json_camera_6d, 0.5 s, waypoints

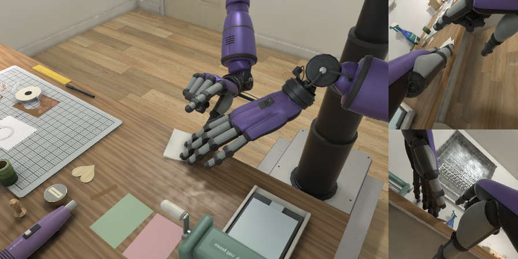R 9 -19 1042, -54 78 -32, -20 -49 -85, 122, tips 27 -19 216, 27 182 217, 10 77 130, -17 70 116, -37 68 105. L 151 88 984, -8 84 54, 99 0 15, 51, tips 97 -182 130, 47 -251 169, 6 -267 180, -31 -253 170, -69 -212 153. Camera 1438, 1 -74 -67
{"right": {"position": [0.009, -0.019, 1.042], "rotation": [0.817, 0.393, -0.422, -0.201, -0.491, -0.848], "gripper": 0.122, "thumb": [0.027, -0.019, 0.216], "index": [0.027, 0.182, 0.217], "middle": [0.010, 0.077, 0.130], "ring": [-0.017, 0.070, 0.116], "little": [-0.037, 0.068, 0.105]}, "left": {"position": [0.151, 0.088, 0.984], "rotation": [-0.123, -0.542, 0.831, 0.989, -0.003, 0.145], "gripper": 0.051, "thumb": [0.097, -0.182, 0.130], "index": [0.047, -0.251, 0.169], "middle": [0.006, -0.267, 0.180], "ring": [-0.031, -0.253, 0.170], "little": [-0.069, -0.212, 0.153]}}

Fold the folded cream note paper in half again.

{"right": {"position": [0.009, -0.019, 1.042], "rotation": [0.817, 0.392, -0.423, -0.203, -0.490, -0.847], "gripper": 0.122, "thumb": [0.026, -0.019, 0.216], "index": [0.027, 0.182, 0.217], "middle": [0.010, 0.077, 0.130], "ring": [-0.017, 0.070, 0.116], "little": [-0.037, 0.068, 0.105]}, "left": {"position": [0.156, 0.099, 0.981], "rotation": [-0.014, -0.547, 0.837, 1.000, 0.011, 0.024], "gripper": 0.036, "thumb": [0.098, -0.181, 0.130], "index": [0.047, -0.252, 0.169], "middle": [0.012, -0.257, 0.190], "ring": [-0.031, -0.253, 0.170], "little": [-0.070, -0.215, 0.149]}}
